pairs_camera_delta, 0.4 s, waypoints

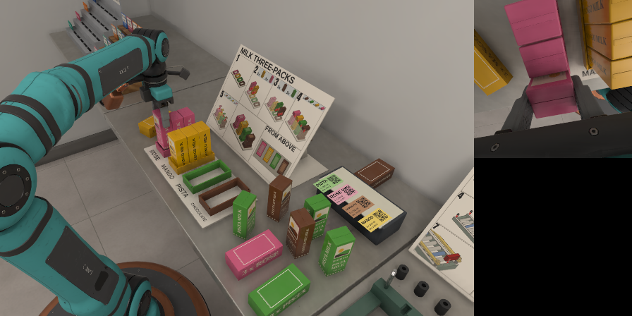R -226 -118 1016, 0 76 64, 56 53 -63, 48. Base. Camera 694, 0 -77 -64

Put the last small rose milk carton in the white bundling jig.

position x=+1 y=+8 z=+8 rotation rx=-0.2 ry=+0.3 rz=+0.5 grip=-4 | base forward=+0 left=-1 turn_left=+0.0
